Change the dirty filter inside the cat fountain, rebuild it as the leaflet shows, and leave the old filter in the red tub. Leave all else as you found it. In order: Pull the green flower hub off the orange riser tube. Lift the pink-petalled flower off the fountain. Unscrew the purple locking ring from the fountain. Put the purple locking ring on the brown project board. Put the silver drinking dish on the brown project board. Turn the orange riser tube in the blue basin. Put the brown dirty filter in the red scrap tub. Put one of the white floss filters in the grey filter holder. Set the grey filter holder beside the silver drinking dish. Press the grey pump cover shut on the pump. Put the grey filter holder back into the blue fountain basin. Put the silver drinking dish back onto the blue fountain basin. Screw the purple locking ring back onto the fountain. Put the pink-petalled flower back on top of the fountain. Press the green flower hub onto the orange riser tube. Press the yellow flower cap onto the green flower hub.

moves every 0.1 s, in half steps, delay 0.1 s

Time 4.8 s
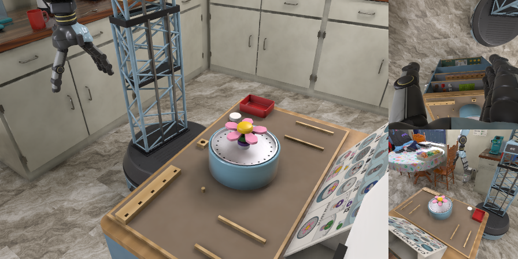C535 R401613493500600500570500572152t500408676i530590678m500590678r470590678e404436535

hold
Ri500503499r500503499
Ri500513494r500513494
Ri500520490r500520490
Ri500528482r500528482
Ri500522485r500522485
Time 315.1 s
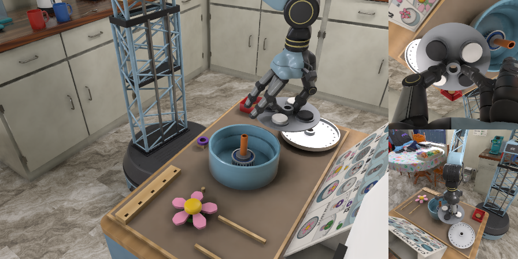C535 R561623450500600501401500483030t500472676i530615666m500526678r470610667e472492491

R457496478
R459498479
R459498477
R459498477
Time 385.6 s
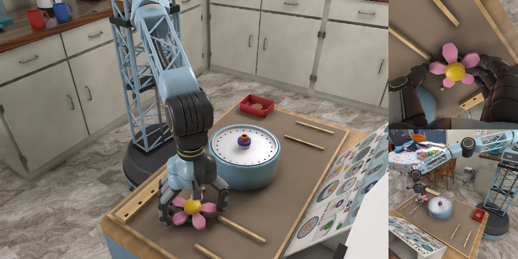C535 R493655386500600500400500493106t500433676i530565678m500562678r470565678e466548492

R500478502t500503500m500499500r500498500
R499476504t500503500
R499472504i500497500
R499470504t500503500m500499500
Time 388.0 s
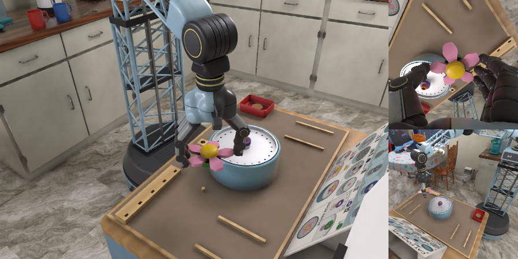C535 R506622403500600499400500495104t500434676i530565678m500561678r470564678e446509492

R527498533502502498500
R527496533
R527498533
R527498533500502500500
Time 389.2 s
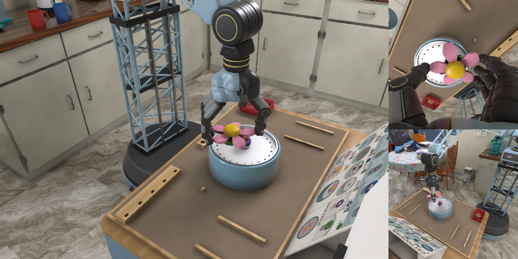C535 R521622422500600500400500498104t500434676i530565678m500561678r470564678e448499494

R522498524
R521498522500502500500
R519500522
R519504522
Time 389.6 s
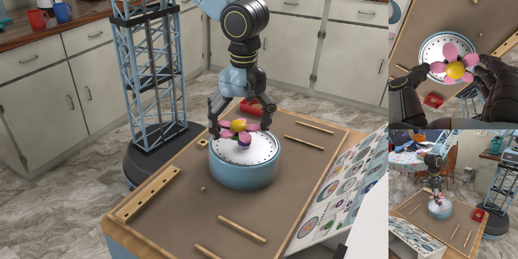C535 R526622427500600500400500499104t500434676i530565678m500561678r470564678e450497494

R517506517
R515508517
R514510515
R512510514
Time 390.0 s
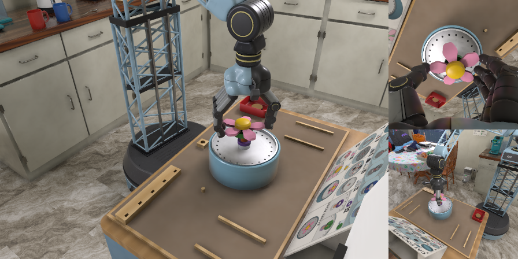C535 R529623430500600500400500499104t500434676i530565678m500561678r470564678e451497494

hold
R504500503
hold
hold
hold
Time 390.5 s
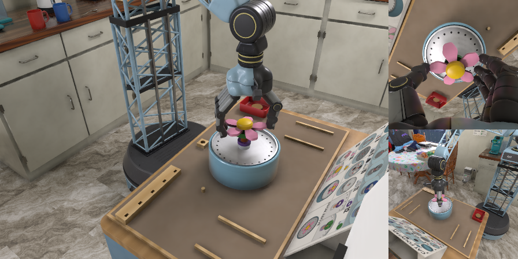C535 R530624431500600500400500499104t500434676i530565678m500561678r470564678e452497494

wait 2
R500500502502500500500
R502500500506500501500
R502500500506500501500
R502498500506500501500
R502498502506500503500
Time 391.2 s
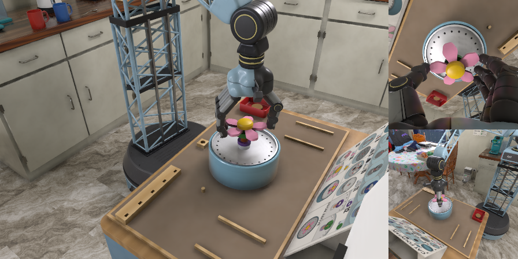C535 R530624431500600503400500499104t500434676i530565678m500561678r470564678e453499494

R502500500
R500504500
R498504500
R498502500
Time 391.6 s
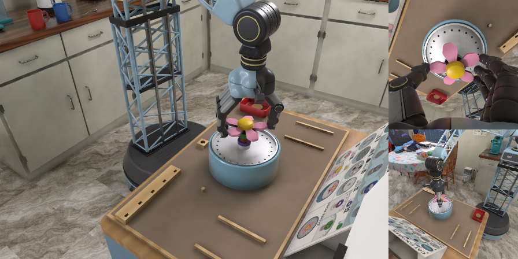C535 R530624431498600505400498499104t500434676i530565678m500561678r470564678e454500493

R500504500
hold
R500504502
hold
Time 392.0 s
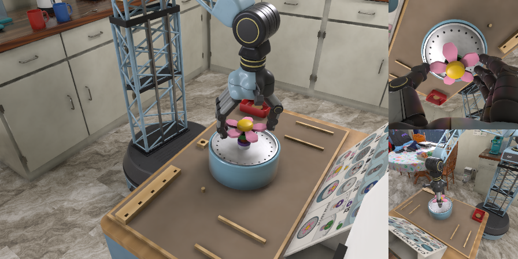C535 R530625431498600505400498499104t500434676i530565678m500561678r470564678e454500493

R500504500
R500502500
hold
hold
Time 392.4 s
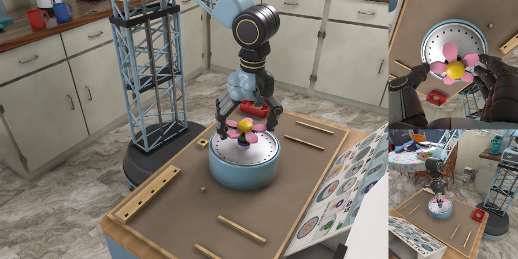C535 R530626431498600505400498499104t500434676i530565678m500561678r470564678e454501493

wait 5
R500500500
R500502500
hold
R500502500
hold
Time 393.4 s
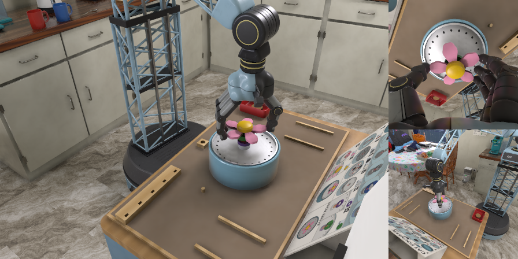C535 R530626431498600505400498499104t500434676i530565678m500561678r470564678e454501493

R500502500
R500502500
hold
R500502502
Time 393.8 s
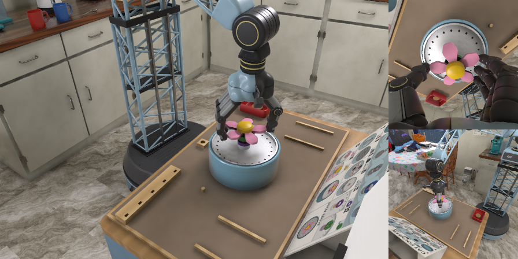C535 R530627431498600505400498499104t500434676i530565678m500561678r470564678e454501493

R500504502
hold
hold
hold
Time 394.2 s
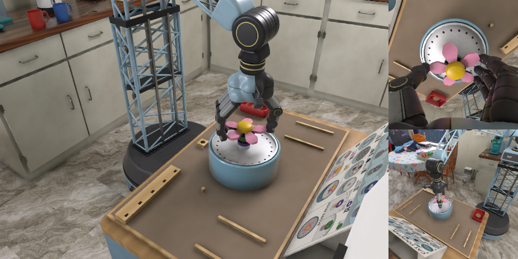C535 R530627432498600505400498499104t500434676i530565678m500561678r470565678e454501493

hold
hold
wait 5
Rt500502501i500500501m500501501r500502500
Rt500496503i500513500m500508502r500514500
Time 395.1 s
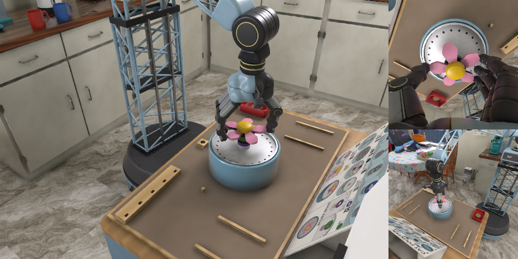C535 R530627432498600505400498499104t500434676i530565678m500561678r470565678e454501493

Rt500485503i500533496m500517502r500533496
R500500500t500478501i500550484m500525500r500548485
Rt500478498i500546479m500517499r500542482
Rt500487498i500528484m500512498r500524486
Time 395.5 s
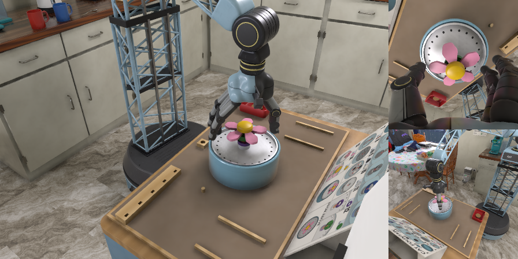C535 R530627432498600505400498499148t500414678i530612666m500585679r470610667e454502493

Ri500513490m500505499r500512492
Rt500496499m500504499r500507494
Rt500498499
R500496500t500501500i500501500m500498501
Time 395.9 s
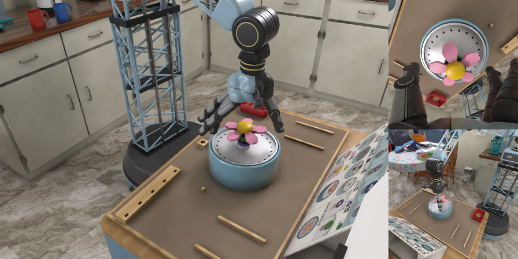C535 R530627432498600505400498499152t500407676i530624657m500590678r470622660e454502493

R500490500t500505502i500497503m500492503r500501499
R500486500t500502500i500500501m500497500r500505496
R500484500t500505502i500498502m500491503r500504497
R500482500t500499499i500501499m500504498r500505495
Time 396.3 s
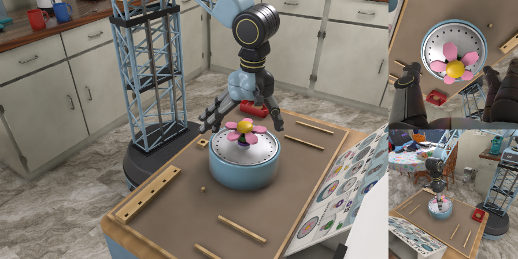C535 R530625431498600505400498499150t500411677i530624658m500585680r470622660e454500493

R500480500t500501499m500501499
R500482502t500502499m500501498r500502498
R500484500m500498499
R502488500500496500500t500503499m500497499
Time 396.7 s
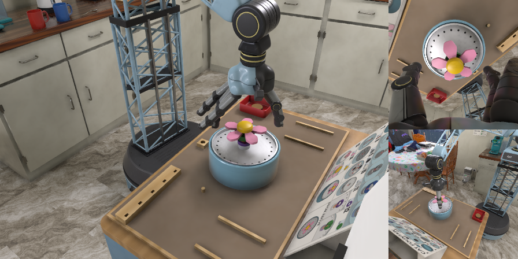C535 R530621432498600505400498499148t500413677i530622660m500584679r470625657e453498494

R502492498500490500500t500504499m500497499
R500496500498486500500t500506499m500494499
R500498500498482500500
R500498502498482500500t500505500m500494500
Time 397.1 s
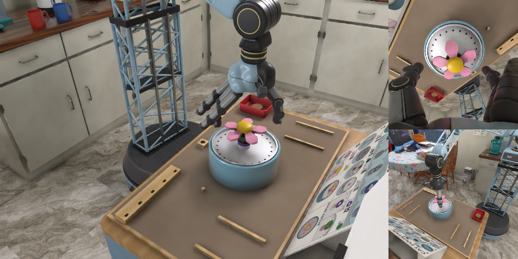C535 R530620431498600504401499490136t500419676i530622660m500578678r470625657e453497494

R500498502498482502500t500507500m500494500
R498496500498482502500t500509500m500492500
R500496500498480500500t500509500
R500498502498482500500t500508500m500493500
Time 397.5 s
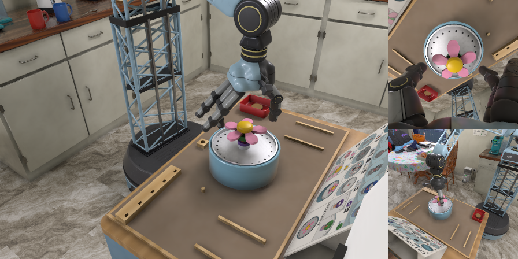C535 R530620431497600502403498477119t500428676i530622660m500570678r470625657e452497494

R500500502498482500500t500506500m500494501
R500498500498482502500t500506500m500492501
R500498500500482502500t500507500m500490500
R500498502500482500500t500508500m500489500
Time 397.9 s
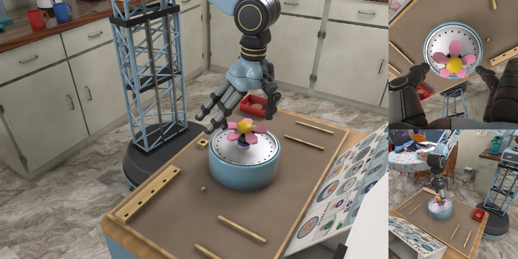C535 R530619431496600501407497464104t500434676i530622660m500562678r470625657e452497494

R500498502498482500500t500508500m500490500
R498498502498484500500t500507500m500490500
R498498500498484502500t500507500m500495500
R498500500498484502500t500507500m500495500
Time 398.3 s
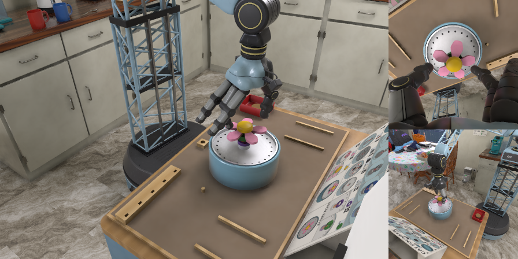C535 R530619432496600499412496453085t500442676i530622660m500550678r470625657e451497494

R500500502498486500500t500508500m500495500
R498500502500488500500t500508500m500495500
R498500500500488500500t500510500m500495500
R498500498498488500500t500511500m500495500
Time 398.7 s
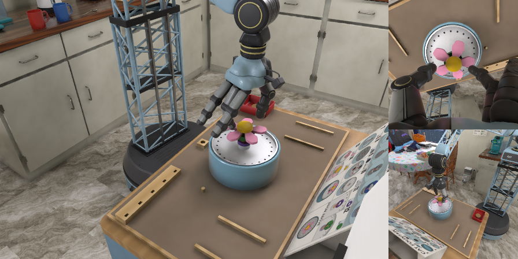C535 R529619432496600498417496445072t500451676i530622660m500545678r470625657e450497494

R498500500498490500500t500505500m500495500
R498498502t500505500m500495500
R500498502500498500500t500505499i500502498m500492499r500498501
R502500500t500513497i500499501m500481496r500493506
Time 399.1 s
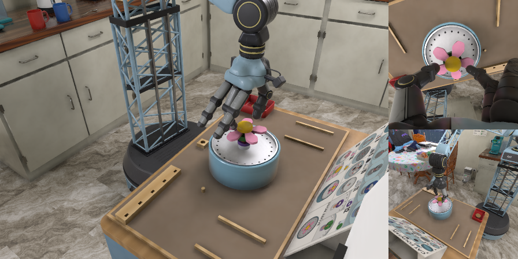C535 R529619432496600497419495441059t500458676i530622660m500539678r470624657e449496495

Rt500501500i500503497m500499500r500501500
R500500500i500504496
hold
Ri500505496
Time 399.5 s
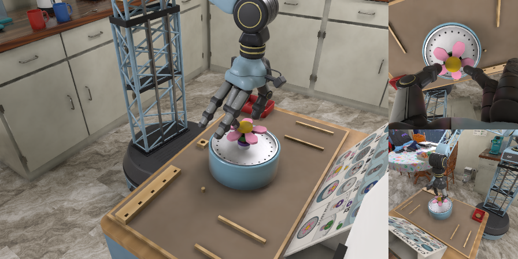C535 R529619432496600497420495441054t500460676i530621660m500537678r470624658e449496495

Rt500499500i500503497
Ri500504497
R500502500i500501499
R500506500
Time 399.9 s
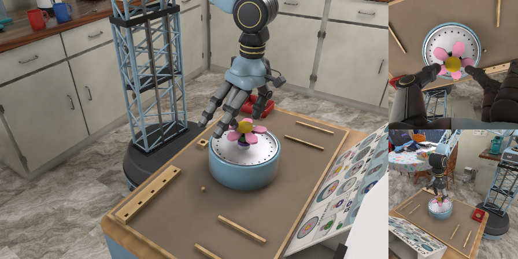C535 R529619431496600497420495441056t500459676i530626656m500538678r470624657e449497495

R500508500
R498508500i500502498
R498506500
R498508500
